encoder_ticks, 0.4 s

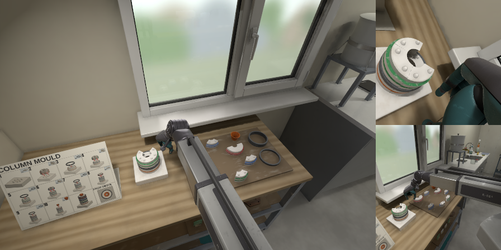R joints -45 89 153 12 -58 -33, 530 541 178, 8 -10 -99, 29 95 -7, 22, tips 15 19 122, 15 75 123, 6 36 87, -8 31 78, -18 32 70. Torso joints 717. Base. Camera 30 206 883, 68 29 -68, 40 -92 0
1533,3062,153,2184,1391,1668,22,15,19,122,15,75,123,6,36,87,-8,31,78,-18,32,70,717,0,0,2048

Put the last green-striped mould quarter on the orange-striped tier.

1540,3056,115,1977,1410,2087,21,15,19,122,15,75,123,6,36,87,-8,31,77,-18,32,71,717,0,0,2048
